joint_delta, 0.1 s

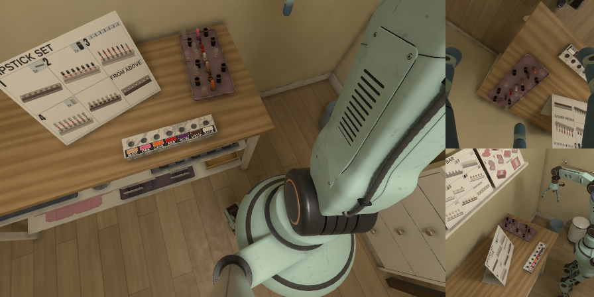R joints 23 9 87 2 79 -113, 427 -173 429, 0 0 -100, 0 100 0, 142, tips 0 -82 147, 71 41 147, -71 41 147. Torso joints 305. Base. Head -26 69. Camera 19 186 731, 33 -16 -93, -43 -90 0

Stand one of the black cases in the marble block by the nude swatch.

B503497503 E500500
